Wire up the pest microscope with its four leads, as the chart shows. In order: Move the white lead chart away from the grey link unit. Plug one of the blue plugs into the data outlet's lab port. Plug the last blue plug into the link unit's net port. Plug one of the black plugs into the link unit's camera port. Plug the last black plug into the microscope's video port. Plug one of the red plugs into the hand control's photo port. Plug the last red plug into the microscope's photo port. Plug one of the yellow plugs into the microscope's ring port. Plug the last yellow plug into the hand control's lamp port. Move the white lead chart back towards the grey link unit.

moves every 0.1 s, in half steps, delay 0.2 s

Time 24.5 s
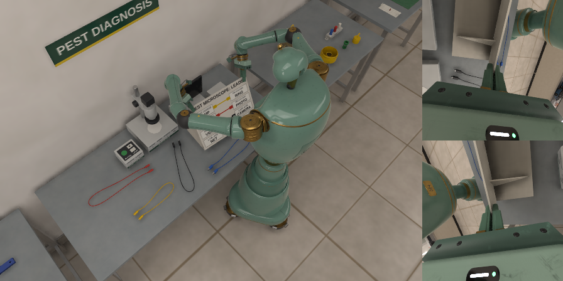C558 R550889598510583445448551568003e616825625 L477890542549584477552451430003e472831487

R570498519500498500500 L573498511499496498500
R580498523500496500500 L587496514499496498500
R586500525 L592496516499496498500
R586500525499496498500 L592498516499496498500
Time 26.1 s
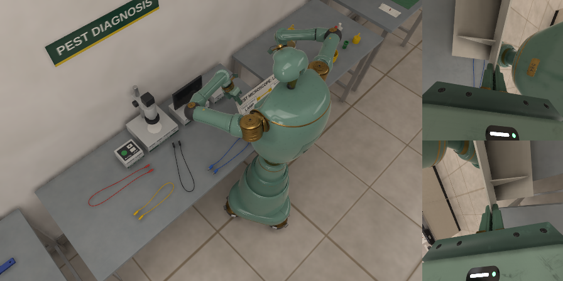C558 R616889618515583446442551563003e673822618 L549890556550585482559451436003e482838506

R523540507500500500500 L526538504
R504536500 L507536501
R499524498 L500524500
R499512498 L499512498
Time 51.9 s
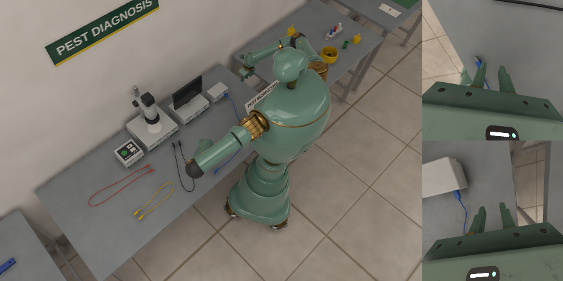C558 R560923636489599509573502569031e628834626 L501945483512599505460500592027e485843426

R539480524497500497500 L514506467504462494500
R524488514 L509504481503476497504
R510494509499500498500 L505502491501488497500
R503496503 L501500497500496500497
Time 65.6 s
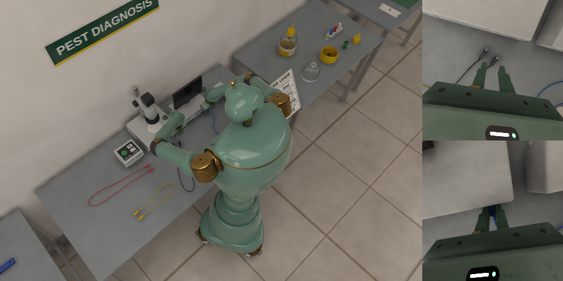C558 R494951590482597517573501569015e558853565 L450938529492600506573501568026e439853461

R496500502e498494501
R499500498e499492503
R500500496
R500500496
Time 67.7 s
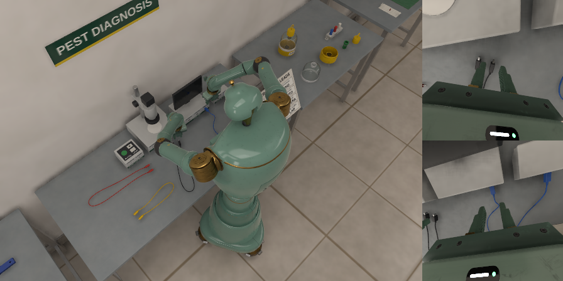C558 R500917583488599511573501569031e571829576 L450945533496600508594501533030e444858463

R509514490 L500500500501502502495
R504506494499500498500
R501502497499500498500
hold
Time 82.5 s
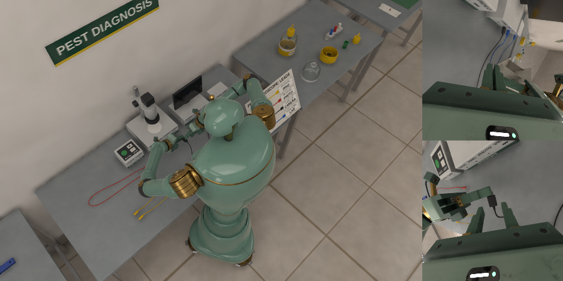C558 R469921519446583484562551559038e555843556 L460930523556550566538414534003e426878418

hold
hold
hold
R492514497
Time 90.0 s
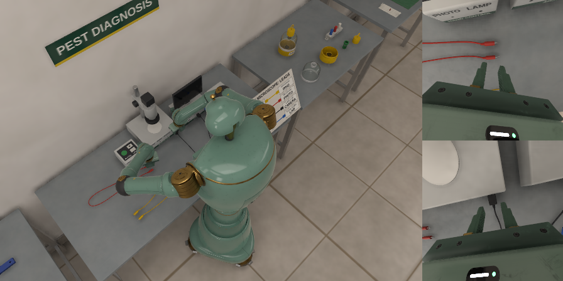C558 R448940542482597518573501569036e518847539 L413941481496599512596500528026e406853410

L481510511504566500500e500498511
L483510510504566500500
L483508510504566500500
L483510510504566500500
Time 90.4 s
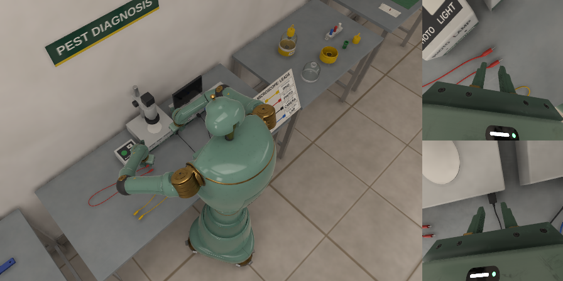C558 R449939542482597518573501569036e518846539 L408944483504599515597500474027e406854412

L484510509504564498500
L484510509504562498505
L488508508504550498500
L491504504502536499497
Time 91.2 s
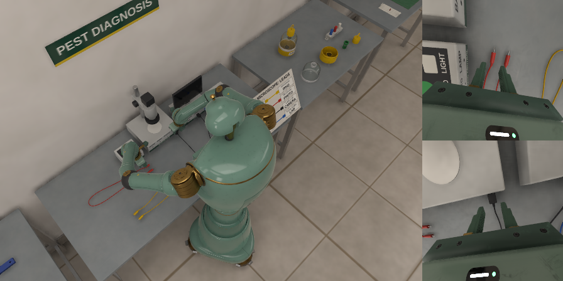C558 R449939542482597518573501569036e518846539 L402947487516598511555501416029e410858420

hold
hold
hold
L508518503500494500500
L515538509501490502500
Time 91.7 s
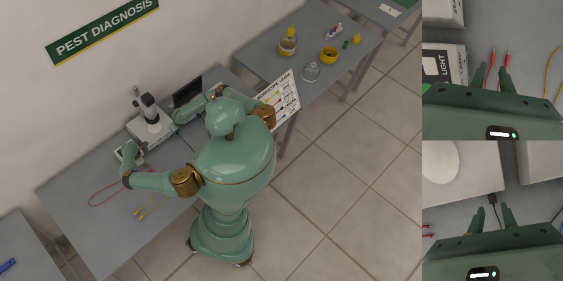C558 R449939542482597518573501569036e518846539 L402947487517598511554501416029e410858420

L515548509501490502500
L512544508
L509532505500496500500
L503518503
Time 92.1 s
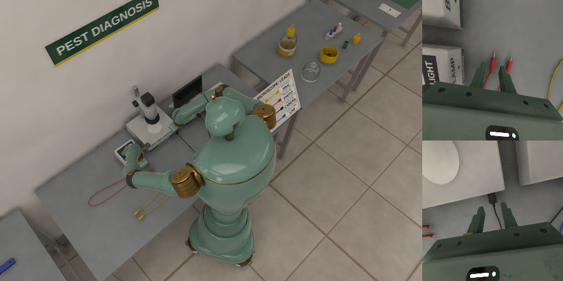C558 R449939542482597518573501569036e518846539 L405956489516598513559501419029e415863424

hold
hold
hold
L502500499500500500471
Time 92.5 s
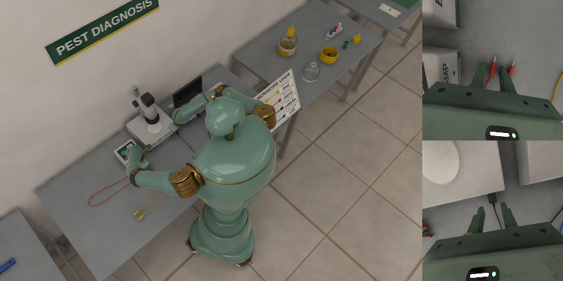C558 R449939542482597518573501569036e518846539 L406959489516598513560501420029e417865425

hold
hold
L500498500
L500496500
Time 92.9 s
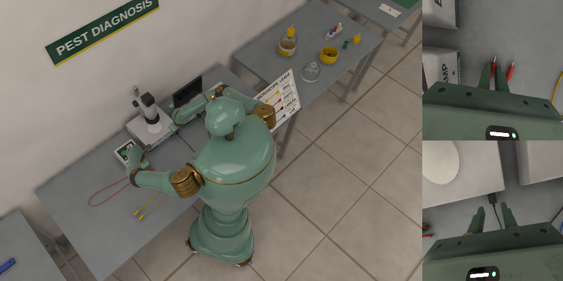C558 R449939542482597518573501569036e518846539 L406959489516598513560501420011e417865425

L500478500
L500460500
L499442498e466462478
L501434497
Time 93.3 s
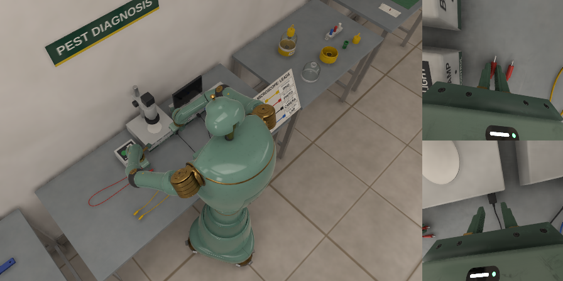C558 R449939542482597518573501569036e518846539 L406956489515598513560501420011e416864424

L501442497
L502458499
L501476502
L500488500500500500500
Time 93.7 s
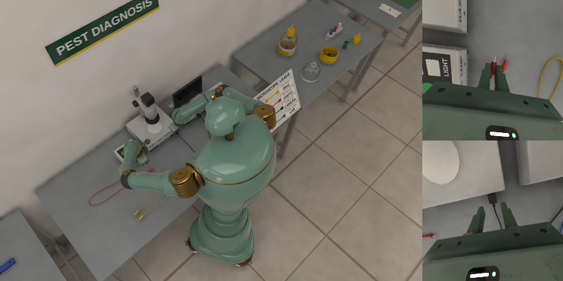C558 R449939542482597518573501569036e518846539 L406943489515598513560501420011e408855419

hold
hold
hold
B500496500
B500486500
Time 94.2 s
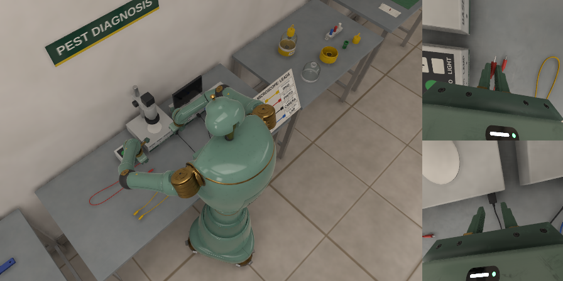C558 R449939542482597518573501569036e518846539 L406941489515598513560501420011e408854418

B500472500
B500461499
B500457499
L503498501 B500459500
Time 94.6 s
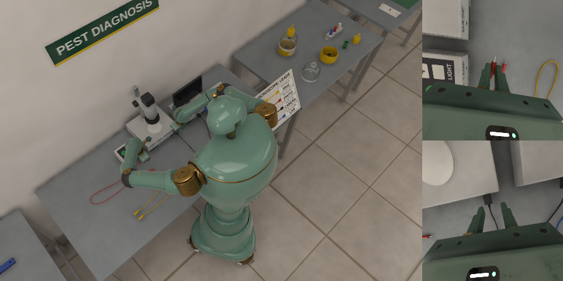C558 R454939547482597518573501569036e526846547 L411942494516598513560501420011e416854426

B501467500
B501479500
hold
hold
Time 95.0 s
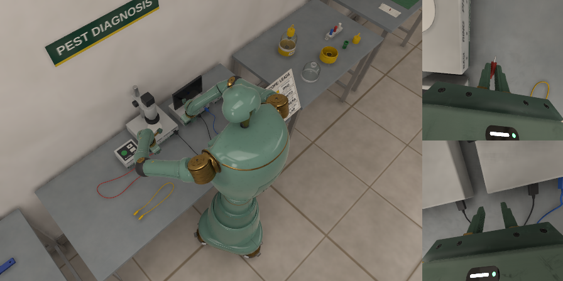C558 R467939559482597518573501569036e536846557 L424941506515598513560501420011e426854436

hold
hold
hold
hold
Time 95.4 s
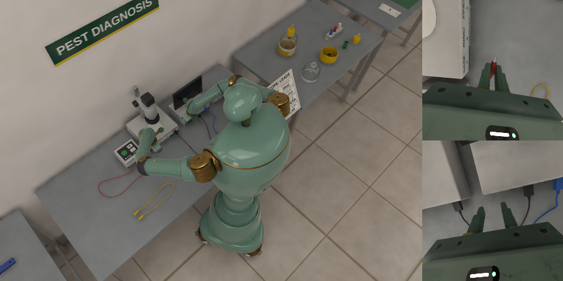C558 R467939559482597518573501569036e537846557 L424941506515598513560501420011e426854436

hold
hold
hold
hold
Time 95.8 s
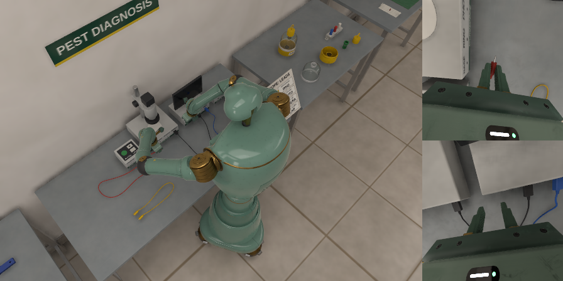C558 R467939559482597518573501569036e537846557 L424941507515598513560501420011e426854436

L491498491500484500500
L480498480500466500500
L470498472500450500500
L462498469500438500500
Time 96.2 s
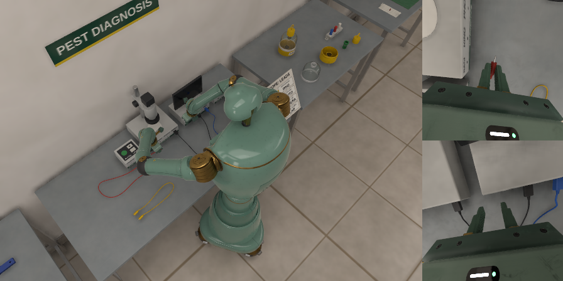C558 R467939559482597518573501569036e537846557 L423941505514598514566501425011e425854433

L458498466500432500500
L460500465500432500500
L459500463500432500500
L458498464500434500500
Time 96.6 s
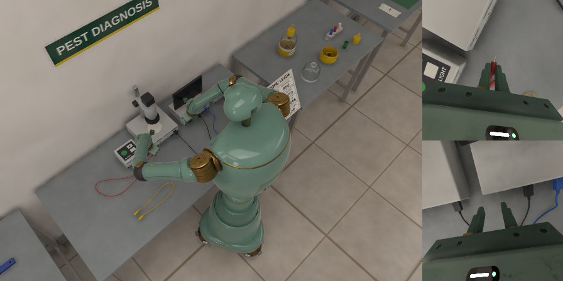C558 R467939559482597518573501569036e537846557 L414941498506598519593501463011e423852425

L456498465500432500500e492486473
L458498464500432500500e492486477
L458498464500432500500
L457500462500432500500
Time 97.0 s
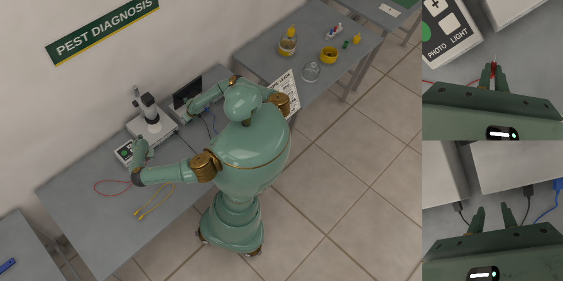C558 R467939559482597518573501569036e537846557 L406941491497598520599501513011e421850418

L458508466500434500500
L460520470500440500500
L475536483500462500500
L489546496
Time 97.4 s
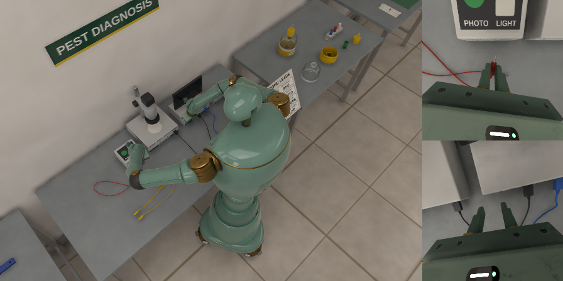C558 R467939559482597518573501569036e537846557 L396942483488598516581501559011e421850416

L496536502499498503500
L499520503
hold
hold
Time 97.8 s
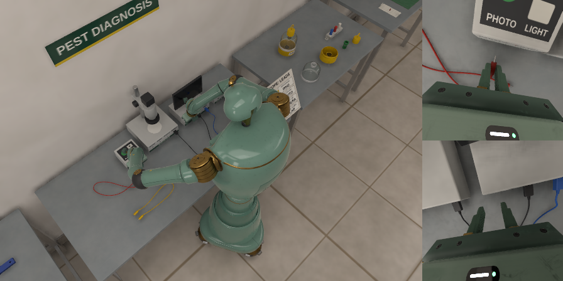C558 R467939559482597518573501569036e537846557 L394950482486598514573501568011e423854419

hold
L487500499502500499500
L473500503
L473500508
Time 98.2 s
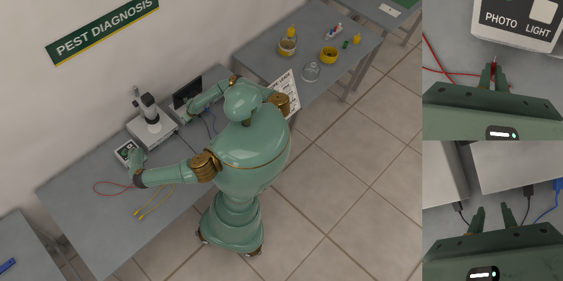C558 R467939559482597518573501569036e537846557 L393951482486598514574501568011e423854419

L481500511
L485498511
L489498514
L487498515
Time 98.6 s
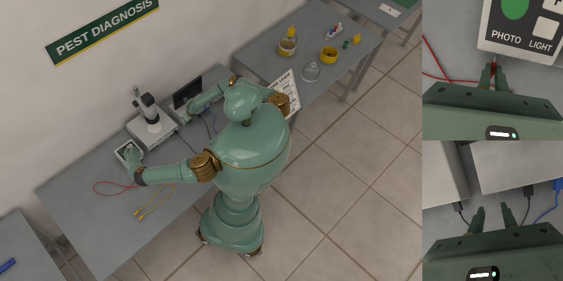C558 R467939559482597518573501569036e537846557 L388951484486598514574500568011e424856423

L485498515
L483496516
L485496515
hold
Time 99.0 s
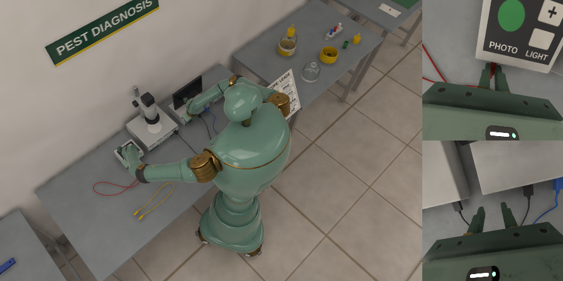C558 R467939559482597518573501569036e537846557 L386951486487598514574500567011e425857427

hold
hold
L491496509
L490496511
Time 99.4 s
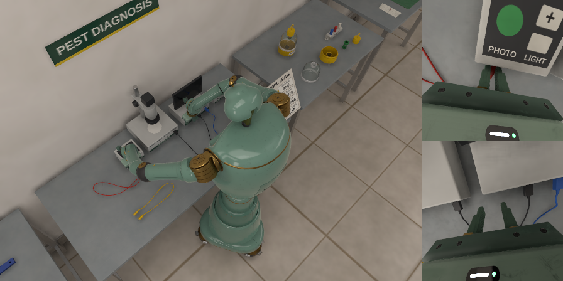C558 R467939559482597518573501569036e537846557 L385951487487598513574501567011e426857429

L488496512
hold
L488498512503498503500
hold
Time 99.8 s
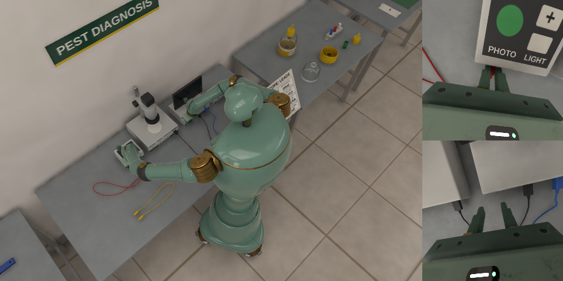C558 R467939559482597518573501569036e537846557 L385951487487598513574501567011e426858430

hold
L492498506
L497498503
L500498500
L502498499
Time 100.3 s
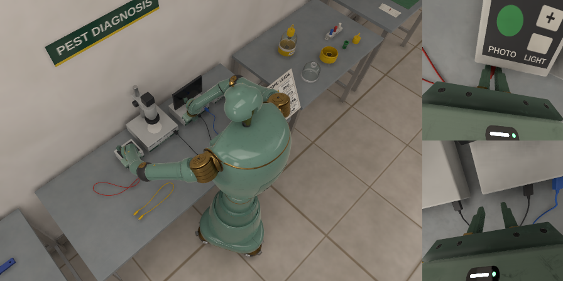C558 R467939559482597518573501568036e537847557 L385951487487598514573501568011e426857429

L502498499
hold
hold
L502498499500500500516
hold
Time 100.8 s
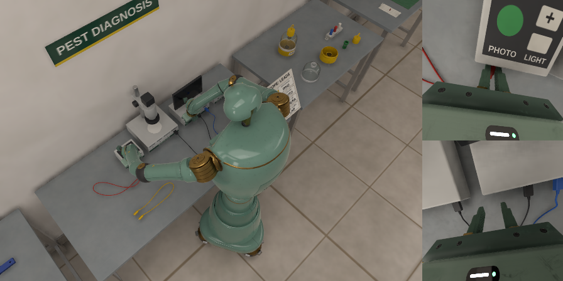C558 R467939559482597518573501568036e537846557 L385951487486598514573501568011e426857428

hold
hold
R511498506497500497500 L502486495
R528494518490500491500 L507462490e481468471
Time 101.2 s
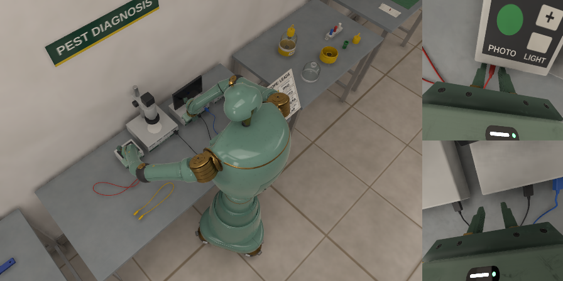C558 R467939559482597518573501569036e537846557 L385951487486598514573501568027e426857428

R541492528486500489503 L515446489500512500500
R544492531486500489500 L527448486500534500500
R537494523489500490495 L533466485500552500500
R521494513495500494500 L533490490500562500500
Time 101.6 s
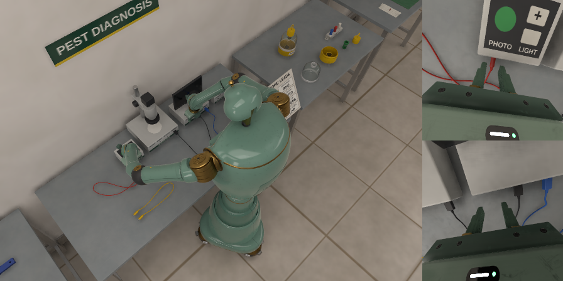C558 R474938565489599509573502568039e541845561 L388942485487598516581501559027e421850420

R510496507498500496500 L532506494499568498500
L534510493499570498500
L536510493502568499504
L535510491502568499500
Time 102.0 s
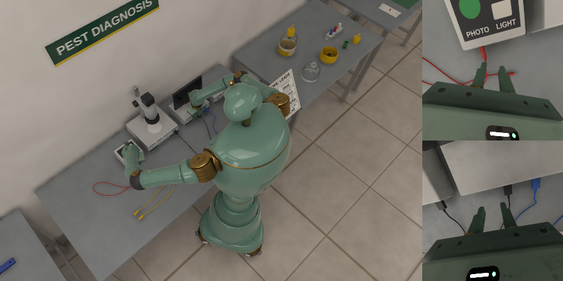C558 R477937567492599507573501568034e543845562 L395942483496598519599501514027e421850415

L534512489500570500500
L533512490500570500500
L533512492500568500500e502504504
L533510490500568500500
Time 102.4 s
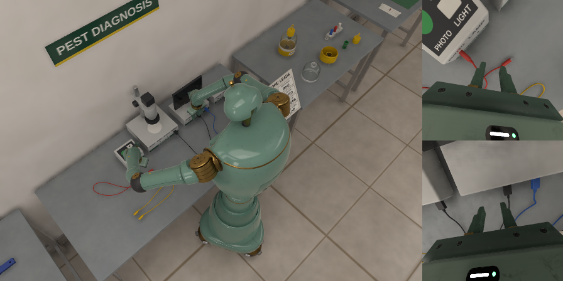C558 R477937567492599507573501568034e543845562 L403944481507598519593501463031e422852413

L529508491500562500503
L523506492500548500500
L515504493500532500495
L509504496500518500500
